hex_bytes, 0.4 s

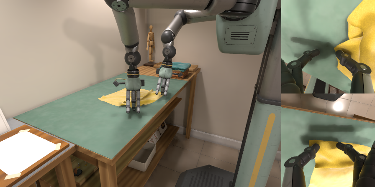R 130 365 967, -13 99 -9, -24 -12 -96, 37, tips 0 -29 145, 23 102 130, 0 26 147, -23 101 130. L -38 366 775, 0 100 -9, -1 9 100, 35, tips 0 26 145, 23 -102 129, 0 -26 146, -23 -103 129. Base. Camera 1207, 0 36 93, 100 1 0

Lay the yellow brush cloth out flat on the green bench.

800800800800800800ADE8008137FB8008008008008008008008008008057F47C6800800800B5F80080C802800800800800800800800800800800800800
